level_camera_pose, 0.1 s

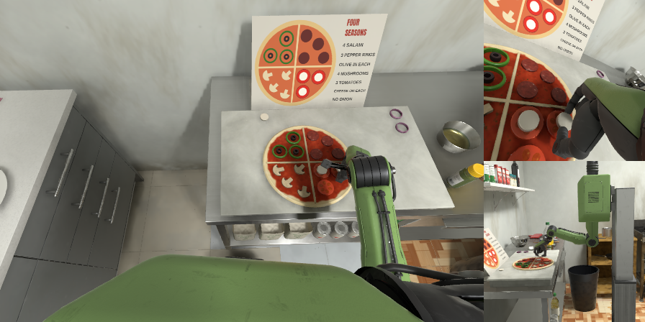R 300 643 309, 0 100 0, 47 0 88, 14, tips 17 26 106, 18 66 108, 6 44 65, -10 42 57. Camera 1623, 0 88 47, 100 0 0
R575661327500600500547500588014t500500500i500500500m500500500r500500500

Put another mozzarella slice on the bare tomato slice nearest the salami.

R575663327500600500546500589000t500502499i501495498
